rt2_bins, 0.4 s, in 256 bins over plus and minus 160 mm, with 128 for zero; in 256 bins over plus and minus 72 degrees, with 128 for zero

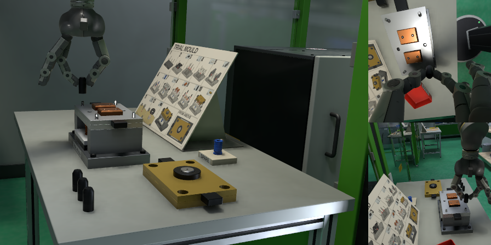R 463 -85 184, 0 -1 -100, -93 37 0, 13, tips 0 -20 175, 30 95 176, 0 17 178, -30 96 176. Camera 41 -1190 340, 55 81 -22, 83 -55 5

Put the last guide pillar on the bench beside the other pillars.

0 102 70 152 128 128 57 255 128 128 128 128 128 128 128 128 128 128 128 128
